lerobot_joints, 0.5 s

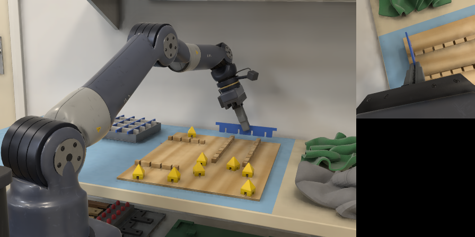R joints 13 67 26 -24 81 79, 702 -241 855, 0 -42 -91, -100 -1 0, 3. Torso joints 382. Base. Camera -534 -448 1171, 92 31 -23, 33 -94 2
{"j1.pos": 12.9, "j2.pos": 66.9, "j3.pos": 26.5, "j4.pos": -24.4, "j5.pos": 81.3, "j6.pos": 79.3, "grip.pos": 3, "t1.pos": 382.0, "forward.pos": 0.0, "left.pos": 0.0, "turn_left.pos": 0.0}

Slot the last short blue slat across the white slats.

{"j1.pos": 9.8, "j2.pos": 61.4, "j3.pos": 33.1, "j4.pos": -24.3, "j5.pos": 79.2, "j6.pos": 77.5, "grip.pos": 0, "t1.pos": 382.0, "forward.pos": -0.1, "left.pos": 0.1, "turn_left.pos": 0.0}
